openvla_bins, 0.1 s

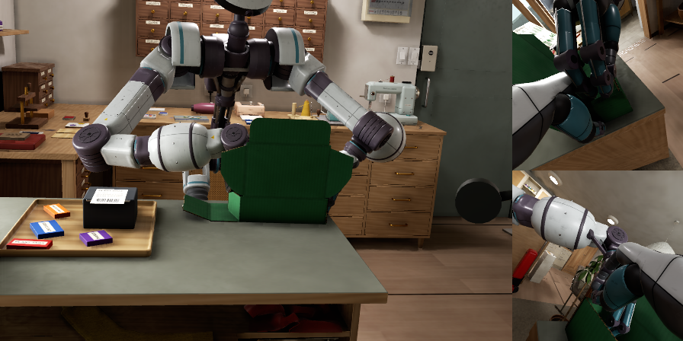R 168 15 1644, 62 78 -10, 68 -60 -43, 0, tips 22 51 152, 30 71 155, 6 70 155. L 178 102 1606, -6 97 24, 98 1 19, 9, tips 23 -46 152, 29 -74 154, 6 -77 154. Base. Camera 1361, 6 -97 -24

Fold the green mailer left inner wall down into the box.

128 128 128 128 128 128 90 128 128 128 128 128 128 128 128 128 128 128 128 128 128 128 30 128 130 128 128 126 128 128 126 128 128 128 128
